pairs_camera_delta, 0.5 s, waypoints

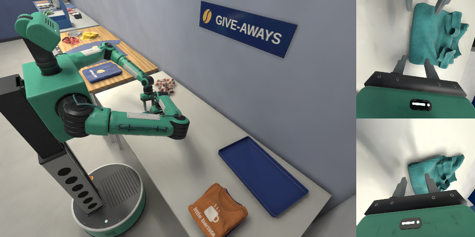R -155 -4 1292, -26 63 73, -81 26 -52, 50. L -220 -76 1370, -2 89 45, -86 22 -47, 50. Base. Camera 950, 0 -73 -69

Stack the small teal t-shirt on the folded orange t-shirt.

R: position x=-3 y=+32 z=+25 rotation rx=+0.1 ry=+0.0 rz=+0.0 | L: position x=-6 y=+31 z=+25
